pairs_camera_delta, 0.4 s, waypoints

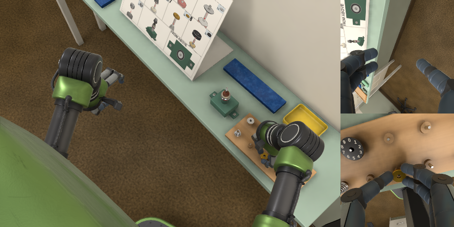R 270 118 985, 8 47 88, 52 73 -44, 11, tips 0 -14 145, 12 14 147, -12 14 146. L -165 -63 959, 25 -12 96, -45 87 22, 60, tips 0 39 146, 12 -38 146, -12 -38 146. Base. Camera 1867, -6 -44 -89

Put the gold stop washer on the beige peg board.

R: position x=+0 y=+2 z=+4 grip=-11 thumb thumb_x=+0 thumb_y=+10 thumb_z=-4 index index_x=+0 index_y=-10 index_z=-3 middle middle_x=+0 middle_y=-8 middle_z=-3 | L: position x=+0 y=+0 z=+0 rotation rx=+0.1 ry=+0.1 rz=+0.0 grip=+1 thumb thumb_x=+0 thumb_y=+1 thumb_z=+0 index index_x=+0 index_y=-1 index_z=+0 middle middle_x=+0 middle_y=-1 middle_z=+0 | base forward=+0 left=+0 turn_left=+0.0
